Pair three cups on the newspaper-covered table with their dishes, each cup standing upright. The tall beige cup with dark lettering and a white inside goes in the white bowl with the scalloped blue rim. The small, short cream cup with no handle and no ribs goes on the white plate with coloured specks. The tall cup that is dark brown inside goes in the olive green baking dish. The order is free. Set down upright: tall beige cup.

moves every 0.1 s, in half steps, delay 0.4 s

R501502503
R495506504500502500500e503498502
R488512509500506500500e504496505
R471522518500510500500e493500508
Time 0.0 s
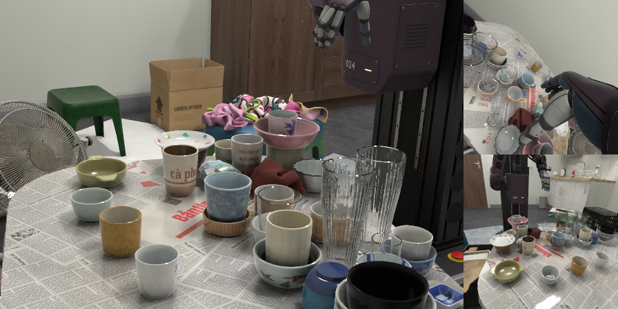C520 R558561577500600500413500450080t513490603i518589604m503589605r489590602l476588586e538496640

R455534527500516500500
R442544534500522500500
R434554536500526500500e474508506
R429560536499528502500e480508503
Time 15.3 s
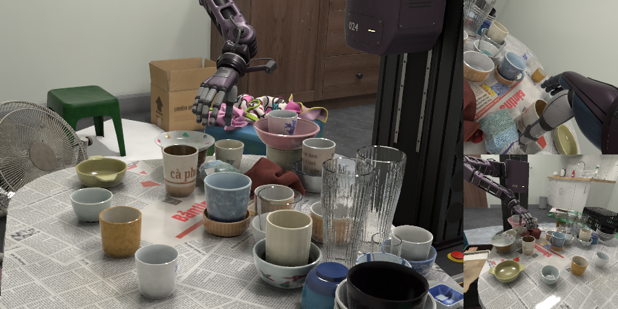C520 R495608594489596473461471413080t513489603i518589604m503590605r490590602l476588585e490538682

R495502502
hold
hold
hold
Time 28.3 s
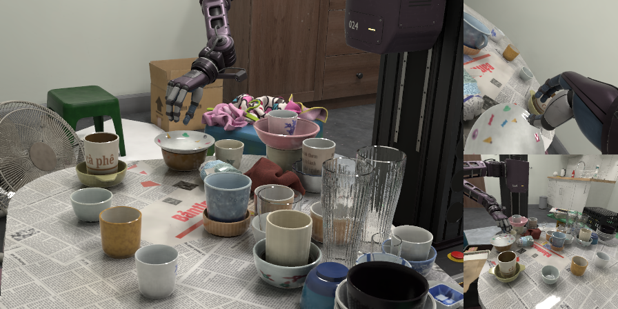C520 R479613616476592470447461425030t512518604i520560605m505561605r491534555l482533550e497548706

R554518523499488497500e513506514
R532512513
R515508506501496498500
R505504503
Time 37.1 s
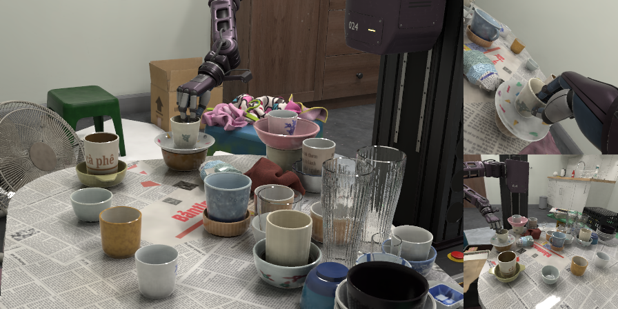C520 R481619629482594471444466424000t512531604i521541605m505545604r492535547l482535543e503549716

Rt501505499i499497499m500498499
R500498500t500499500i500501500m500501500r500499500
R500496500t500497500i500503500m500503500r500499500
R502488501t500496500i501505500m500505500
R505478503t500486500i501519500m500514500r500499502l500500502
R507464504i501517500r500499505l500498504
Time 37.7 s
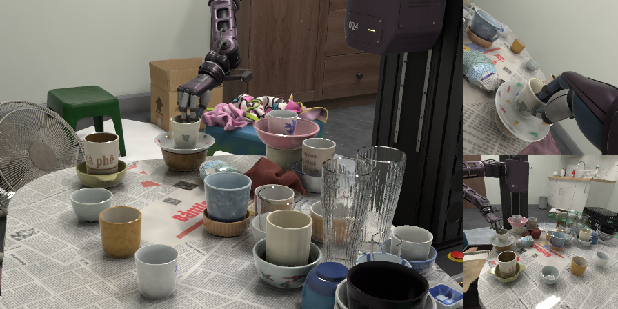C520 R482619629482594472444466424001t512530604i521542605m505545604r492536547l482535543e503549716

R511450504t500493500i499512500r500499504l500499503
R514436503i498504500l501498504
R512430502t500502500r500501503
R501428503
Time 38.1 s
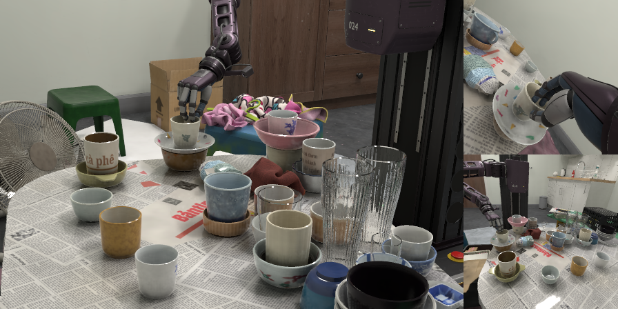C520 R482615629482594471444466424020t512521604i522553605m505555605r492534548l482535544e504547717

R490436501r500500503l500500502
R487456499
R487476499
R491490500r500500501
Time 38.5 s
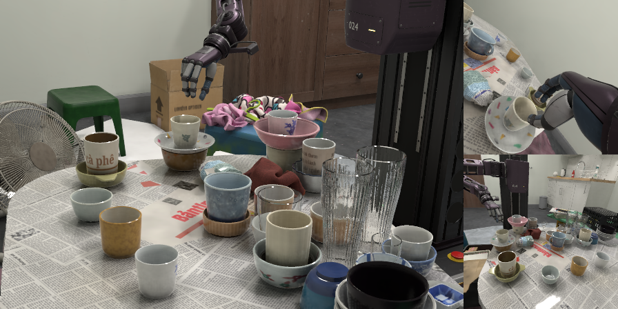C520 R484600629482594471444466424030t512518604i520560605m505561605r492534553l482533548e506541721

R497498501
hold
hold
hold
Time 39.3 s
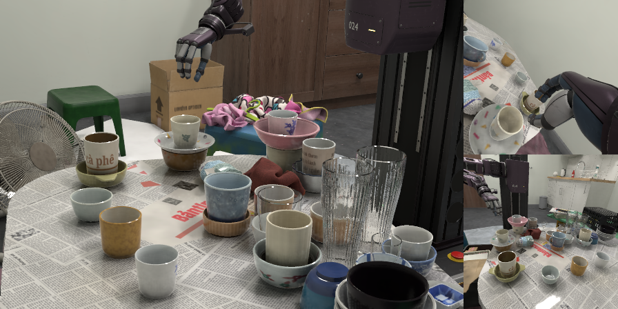C520 R481592629482594471444466424029t512518604i520560605m505561605r492534555l482533550e508536723

hold
hold
hold
hold
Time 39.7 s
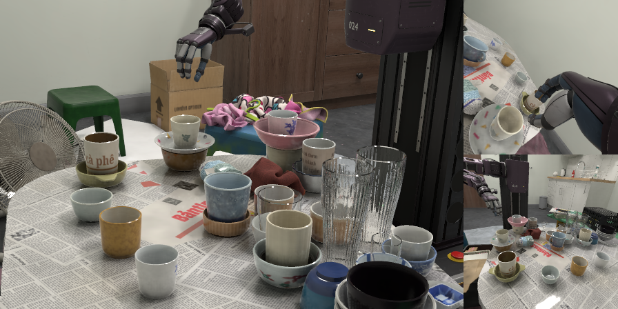C520 R481592629482594471444466424029t512518604i520560605m505561605r492534555l482533550e508536723

done
